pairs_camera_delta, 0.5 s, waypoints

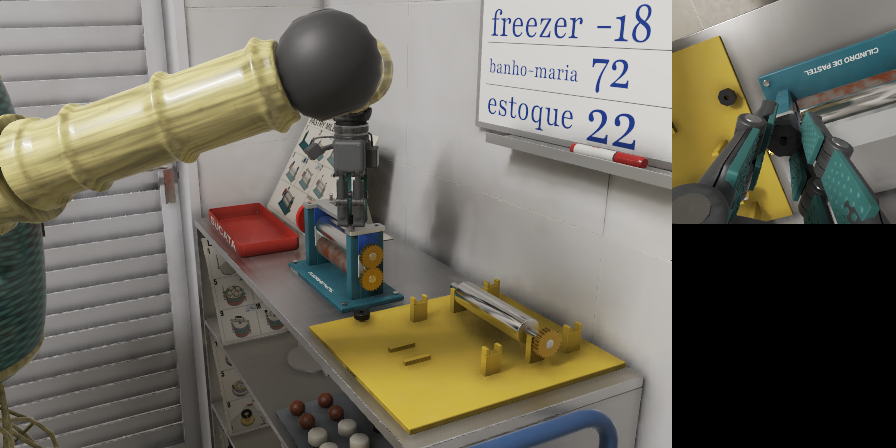R 31 -18 1256, 2 96 29, 17 -29 94, 23. Base. Camera 546, -2 -95 -30

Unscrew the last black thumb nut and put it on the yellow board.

position x=+0 y=-21 z=-6 rotation rx=+0.1 ry=+0.1 rz=+0.0 grip=-9 | base forward=+0 left=+0 turn_left=+0.0
